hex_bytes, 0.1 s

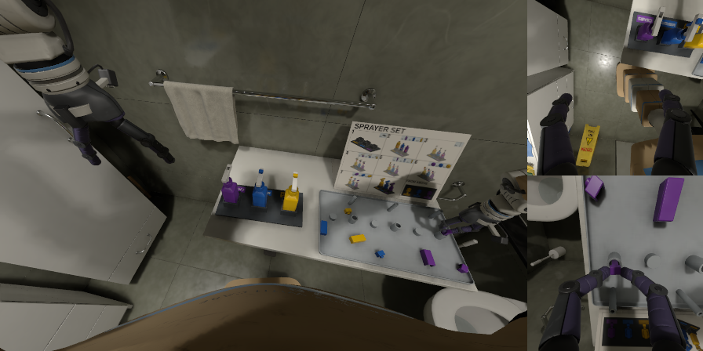R 670 624 229, 0 100 0, -98 0 19, 12, tips 0 -15 146, 0 14 147. L -269 261 243, 0 100 0, 100 0 3, 126, tips 0 75 146, 0 -74 147. Base. Camera 687, 0 79 61, 100 0 0

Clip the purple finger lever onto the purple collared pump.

800800800800800800FFF8008008008007F17FB800800800800800800000800800800800800800800800800
